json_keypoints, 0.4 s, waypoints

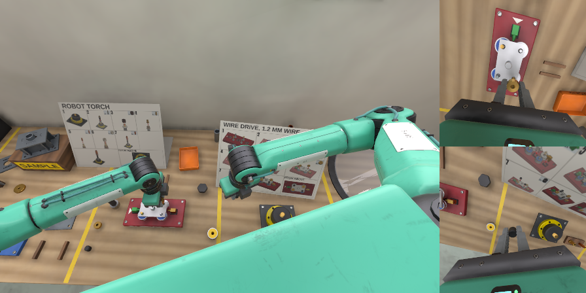R 369 -162 182, 5 1 -100, 11 -99 0, 17. L 468 98 94, 0 1 -100, 96 -30 0, 25. Base. Head -18 53. Camera 126 -23 815, 57 -19 -80, -31 -95 0
{"right": {"points": [363.0, -162.6, 302.3, 366.8, -143.6, 182.5, 370.8, -180.3, 182.5]}, "left": {"points": [467.9, 96.4, 214.1, 490.0, 91.0, 94.1, 446.6, 104.5, 94.1]}, "base": [0.0, 0.0, 0.000], "head": [-0.314, 0.925]}

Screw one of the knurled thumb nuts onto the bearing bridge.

{"right": {"points": [363.2, -162.5, 302.4, 367.8, -151.9, 182.5, 370.0, -171.9, 182.5]}, "left": {"points": [468.7, 95.2, 209.4, 478.7, 93.3, 89.3, 458.7, 99.4, 89.4]}, "head": [-0.313, 0.925]}
